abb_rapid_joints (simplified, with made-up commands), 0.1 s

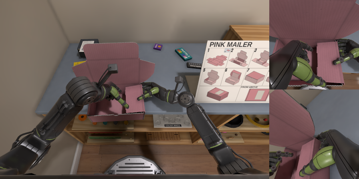R joints 9 22 -21 99 79 -46 40, 452 -20 60, -15 98 -16, 95 10 -29, 71, tips 22 -11 123, 15 106 123, 6 44 74, -10 41 66, -21 39 59. L joints 25 25 -37 134 28 -99 91, 388 51 109, -4 -60 -80, -89 -34 30, 66, tips 15 9 124, 15 -102 125, 6 -44 75, -10 -40 66, -21 -39 60. Torso joints 352. Base. Head 0 54. Camera 93 0 571, 59 0 -81, 0 -100 0
T_ROB_R: MoveAbsJ [9.0,21.7,-21.1,99.0,78.7,-46.3,40.1], v10, fine, tool0;
T_ROB_R: g_MoveTo 70.5;
T_ROB_R: Set_thumb [22.4,-11.0,122.7];
T_ROB_R: Set_index [15.3,105.5,123.5];
T_ROB_R: Set_middle [5.8,43.6,74.4];
T_ROB_R: Set_ring [-9.9,40.6,65.5];
T_ROB_R: Set_little [-21.4,39.2,59.3];
T_ROB_L: MoveAbsJ [24.8,25.5,-36.6,133.5,27.6,-99.3,91.2], v10, fine, tool0;
T_ROB_L: g_MoveTo 66.4;
T_ROB_L: Set_thumb [14.9,8.7,123.9];
T_ROB_L: Set_index [15.2,-101.8,124.6];
T_ROB_L: Set_middle [6.0,-43.6,74.7];
T_ROB_L: Set_ring [-9.8,-40.0,65.8];
T_ROB_L: Set_little [-21.2,-39.2,59.5];
Set_torso [352.2];
Set_base [0.0,0.0,0.0];
Set_head [-0.1,53.9];

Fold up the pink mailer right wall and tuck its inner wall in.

T_ROB_R: MoveAbsJ [8.8,21.7,-21.0,98.5,79.4,-46.2,38.5], v30, fine, tool0;
T_ROB_R: g_MoveTo 67.5;
T_ROB_R: Set_thumb [13.0,-7.5,122.9];
T_ROB_R: Set_index [15.6,105.1,124.2];
T_ROB_R: Set_middle [6.5,43.7,74.7];
T_ROB_R: Set_ring [-10.0,40.6,65.3];
T_ROB_R: Set_little [-21.1,39.3,59.1];
T_ROB_L: MoveAbsJ [24.5,27.4,-38.2,132.4,26.5,-90.6,84.2], v80, fine, tool0;
T_ROB_L: g_MoveTo 56.9;
T_ROB_L: Set_thumb [14.9,2.7,124.9];
T_ROB_L: Set_index [15.2,-94.8,125.6];
T_ROB_L: Set_middle [6.0,-43.6,73.7];
T_ROB_L: Set_ring [-9.9,-40.0,66.2];
T_ROB_L: Set_little [-20.5,-39.3,59.1];
Set_head [-0.3,53.8];
